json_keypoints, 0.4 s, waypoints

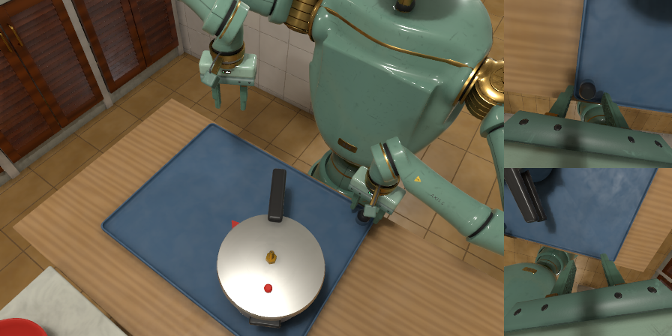R 400 -209 259, 0 0 -100, 54 -84 0, 46. L 315 146 51, -1 0 -100, 0 -100 0, 52. Base. Camera 847 217 846, -46 -37 -80, -64 77 0
{"right": {"points": [400.6, -209.6, 379.2, 382.1, -181.5, 259.3, 418.0, -237.3, 259.1]}, "left": {"points": [315.8, 145.5, 171.5, 314.8, 109.9, 51.4, 315.0, 182.1, 51.6]}, "base": [0.0, 0.0, 0.000]}

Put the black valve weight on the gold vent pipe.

{"right": {"points": [400.9, -209.0, 379.0, 382.5, -181.4, 259.0, 417.7, -237.6, 259.0]}, "left": {"points": [316.0, 145.5, 152.8, 314.7, 109.9, 32.7, 315.7, 182.1, 32.9]}, "base": [0.2, 0.1, 0.000]}
